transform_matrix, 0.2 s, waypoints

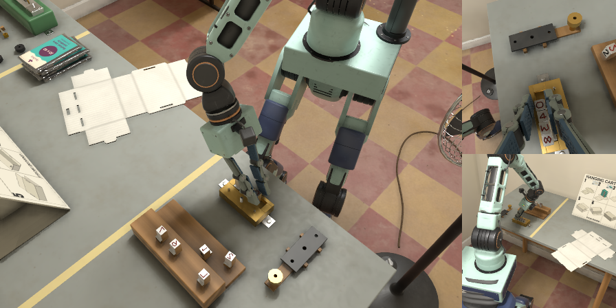R 500 7 855, 14 46 -87, 95 -30 -1, 21. Base. Camera 918 164 1557, -54 -28 -79, -46 89 0
matrix: 0.268 0.953 0.142 0.500 0.832 -0.303 0.464 0.007 0.485 -0.006 -0.874 0.855; gripper: 0.021
base: 0.000 0.000 0.000

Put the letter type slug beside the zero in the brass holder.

matrix: 0.268 0.953 0.142 0.500 0.833 -0.303 0.464 0.007 0.485 -0.006 -0.875 0.865
